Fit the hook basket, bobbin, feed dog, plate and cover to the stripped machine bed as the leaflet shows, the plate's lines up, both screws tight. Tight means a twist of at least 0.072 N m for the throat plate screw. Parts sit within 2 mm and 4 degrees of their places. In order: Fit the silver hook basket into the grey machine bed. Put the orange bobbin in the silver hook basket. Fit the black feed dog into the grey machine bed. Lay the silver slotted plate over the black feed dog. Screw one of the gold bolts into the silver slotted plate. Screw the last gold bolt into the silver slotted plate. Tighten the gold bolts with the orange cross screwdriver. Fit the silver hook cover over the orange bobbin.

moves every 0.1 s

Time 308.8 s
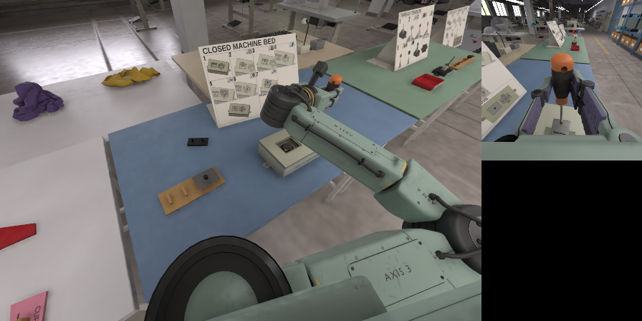C551 R564572372573523564566499425032e582575270 E487551

R501499501
R500494501
R498491499498498501500
R495488496498494502500
R493492494498489503500
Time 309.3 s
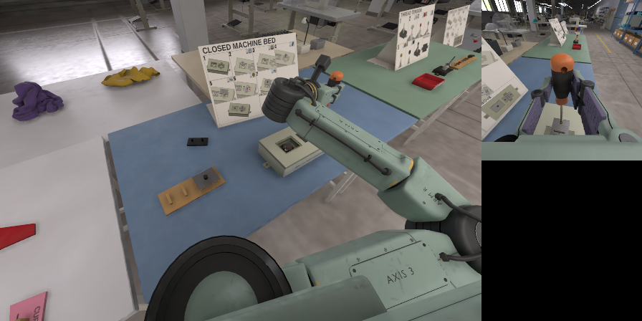C551 R563569371570526566569499427032e582574269 E487551

R492499494497485503500
R490500493497481502500
R488499492499479502500
R488499491500478501500
R488499492502479500500
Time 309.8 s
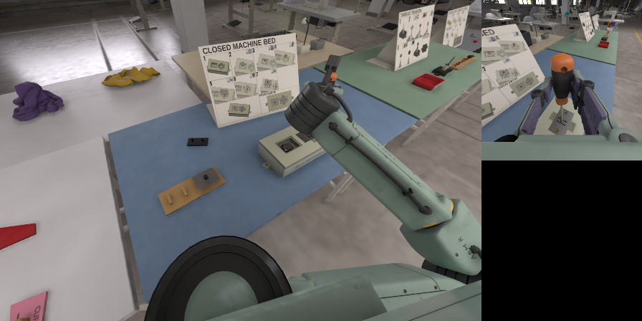C551 R558568368547531583587500451032e584582251 E487551

R489498493503482499500
R491498494503485499500
R493499495503488499500
R495500496504490499500
R496501497503493499500
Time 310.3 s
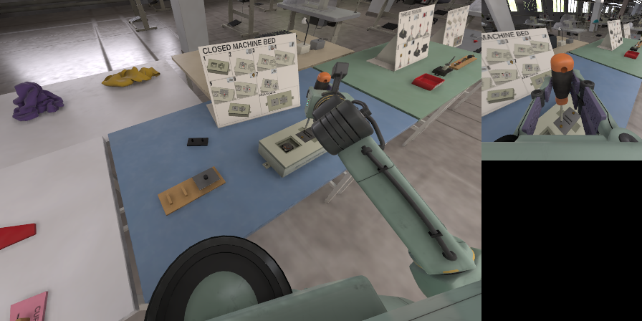C551 R553567365522526594597500477032e583593238 E487551

R498503498502496499500
R498504499501498500500
R500504500
hold
R500501500
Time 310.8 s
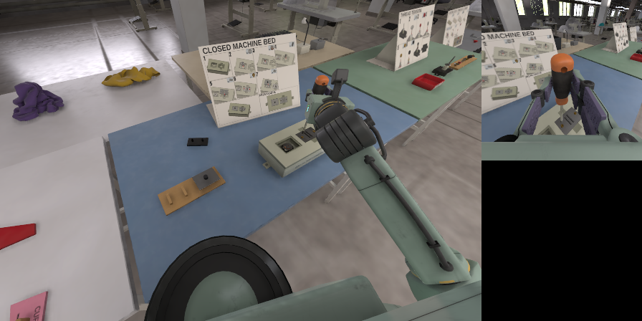C551 R552569364517524596598500483032e582596236 E487551

hold
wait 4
R501501499499499500500
R502502498499498500500
R502503498499498500500
R501505498500498500500
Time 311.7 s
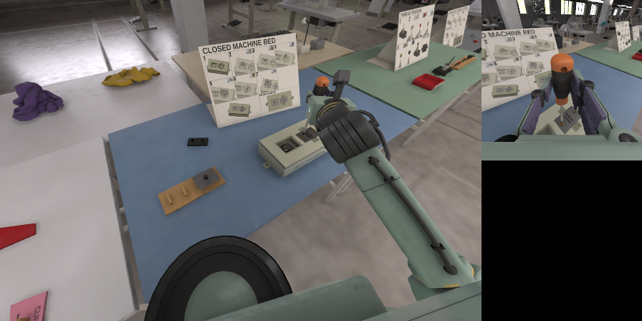C551 R553570364515525596599500484032e582596234 E487551

R501506499
R500505500
R500504500
R500504500500501500500
R500504501499503500500
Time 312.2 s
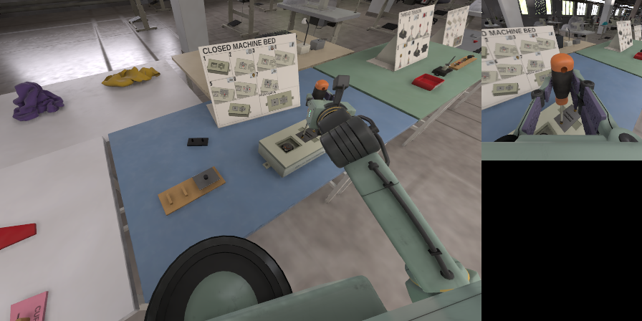C551 R553572363514524596599500485032e581599233 E487551

R500504501499507500500
R499504501499511500500
R499504501499514500500
R499504502499516500500
R499504502499517500500
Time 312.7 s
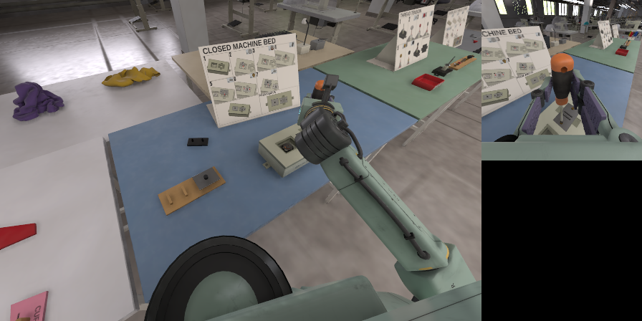C551 R552572363530524592595500469032e583595243 E487551

R500504502499517501500
R500504502499517501500
R500504501499517500500
R500504501499516500500
R500503501499514501500
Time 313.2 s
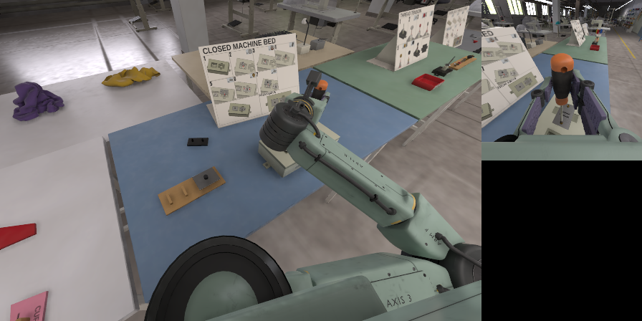C551 R552572364557524578581500441032e583586262 E487551

R500503501499510501500
R500503501499506500500
hold
R501503500500502501500
hold
